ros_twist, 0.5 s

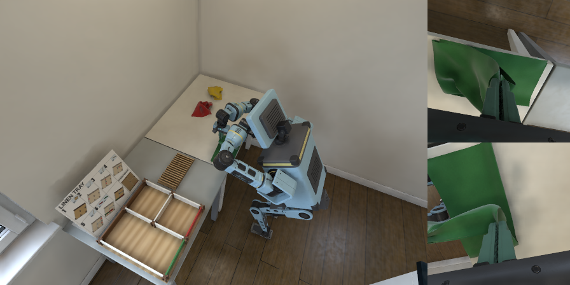R 545 -12 936, -1 0 -100, 100 4 -1, 2. L 416 -5 938, 14 1 -99, -4 100 0, 3. Base. Camera 142 1019 2191, 26 -59 -77, -89 -45 4

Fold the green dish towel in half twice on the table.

right_twist: {linear: {x: -0.003, y: 0.000, z: 0.001}, angular: {x: 0.00, y: 0.01, z: 0.00}}
right_gripper: {position: 0.000}
left_twist: {linear: {x: 0.002, y: 0.000, z: -0.001}, angular: {x: 0.00, y: 0.00, z: 0.00}}
left_gripper: {position: 0.000}
cmd_vel: {linear: {x: 0.000, y: -0.001}, angular: {z: 0.000}}
